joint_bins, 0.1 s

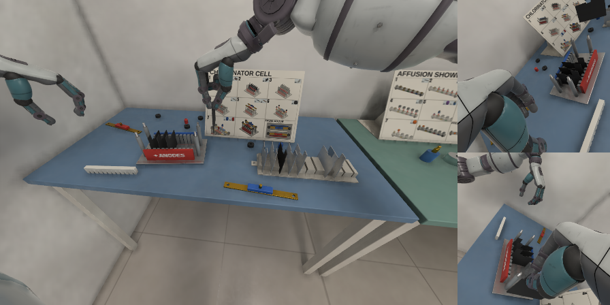R joints 141 19 -87 96 119 -53 -22, 640 234 243, 0 14 -99, -9 99 14, 0, tips 21 51 152, 26 66 155, 9 56 78. L joints 21 65 62 110 87 -103 -12, 471 661 208, 0 0 -100, -97 26 0, 50, tips 22 -23 153, 30 -93 154, 6 -93 154. Torso joints 285. Camera 256 31 423, 71 28 -65, 37 -93 0

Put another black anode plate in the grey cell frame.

128 120 129 123 125 129 132 0 128 128 128 128 128 128 128 128 128 128 128 128 128 128 128 128 108 128 128 128 128 128 128 128 128 128 128
